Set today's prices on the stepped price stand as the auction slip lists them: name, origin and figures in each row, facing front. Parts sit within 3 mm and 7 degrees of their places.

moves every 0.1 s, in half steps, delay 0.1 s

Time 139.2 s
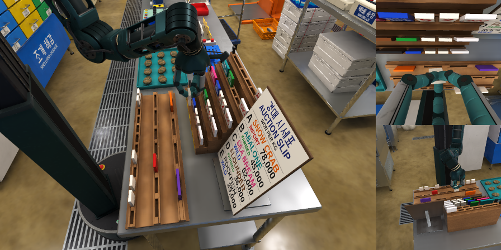C548 R508598380495600498460496408003t500493650i506503651m487508652e446557386

R608468530506500501500
R606478527506500501500
R601492523506500501500
R581506516
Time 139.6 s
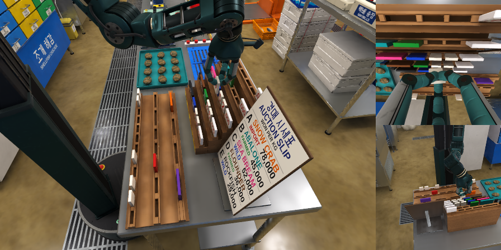C548 R531593386493600502460499408003t500493650i506503651m487508652e466543384

R556512509
R528512502
hold
R500500500
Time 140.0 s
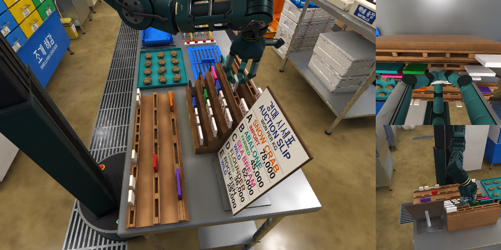C548 R541594388493600503461500408003t500493650i506503651m487508652e473536384

hold
hold
R502504499502500496500
R504508495
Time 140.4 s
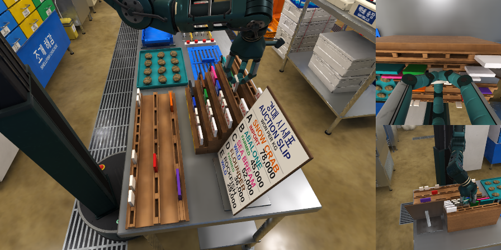C548 R541594388494600503461500408003t500493650i506503651m487508652e473537384

R501514494503498498500
R502514496
R500510493500500500500
R503504490
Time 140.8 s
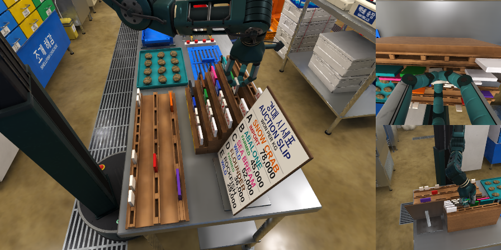C548 R541597387495600505461503408003t500493650i505503651m486508652e473536383

R500506497490500500500
R499508508480500497500
R496514518475500496500
R497516517473500497500
